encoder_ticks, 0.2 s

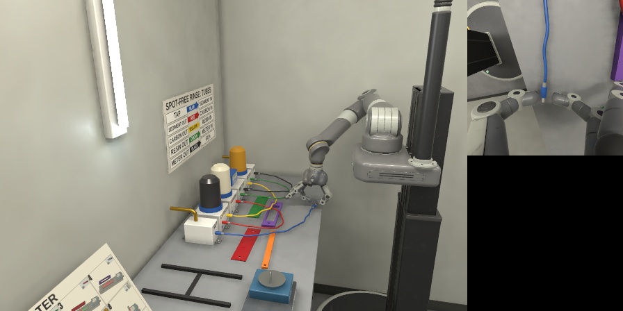R joints 92 84 59 145 -140 82 48, 321 -124 833, 4 -6 -100, 97 -23 5, 21, tips 0 -23 158, 30 123 158, 0 21 160, -30 124 157. Torso joints 864. Base. Camera 228 1478 1570, 27 -91 -30, -96 -28 -3
3091,3001,2722,3702,455,2982,2593,21,0,-23,158,30,123,158,0,21,160,-30,124,157,864,0,0,2048

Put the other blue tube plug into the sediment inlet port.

3077,3023,2686,3684,419,2973,2615,24,0,-24,158,30,125,157,0,23,160,-30,124,157,864,0,0,2048
